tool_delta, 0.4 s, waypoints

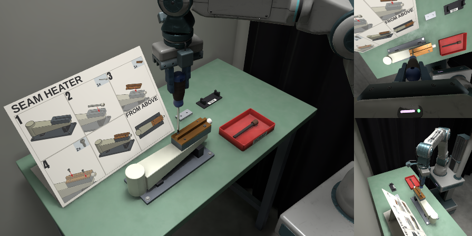R -1 454 649, 0 100 0, 88 0 48, 31. Camera 730, -1 66 76, 100 1 0

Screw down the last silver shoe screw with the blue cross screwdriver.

R500498503500499611490
